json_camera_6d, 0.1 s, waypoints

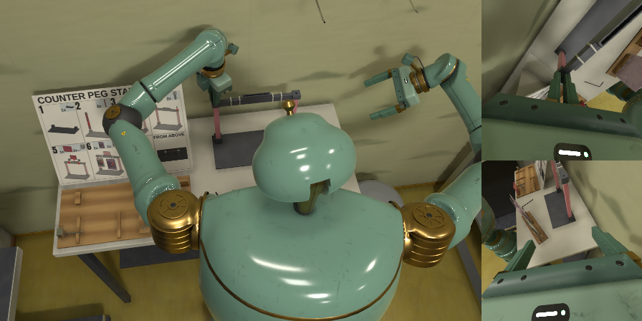R 378 -177 1268, -82 29 50, 1 -86 51, 110. L -75 -179 1272, 0 52 86, 61 68 -41, 7. Base. Camera 1232, 0 -51 -86
{"right": {"position": [0.378, -0.177, 1.268], "rotation": [-0.577, -0.420, -0.700, 0.005, -0.859, 0.512], "gripper": 0.110}, "left": {"position": [-0.075, -0.179, 1.272], "rotation": [0.795, -0.518, 0.315, 0.606, 0.681, -0.411], "gripper": 0.007}, "base": [0.000, 0.000, 0.000]}

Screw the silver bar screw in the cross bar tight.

{"right": {"position": [0.378, -0.177, 1.268], "rotation": [-0.577, -0.420, -0.700, 0.005, -0.859, 0.511], "gripper": 0.110}, "left": {"position": [-0.074, -0.180, 1.272], "rotation": [0.955, -0.253, 0.157, 0.298, 0.818, -0.492], "gripper": 0.000}, "base": [0.000, 0.000, 0.000]}
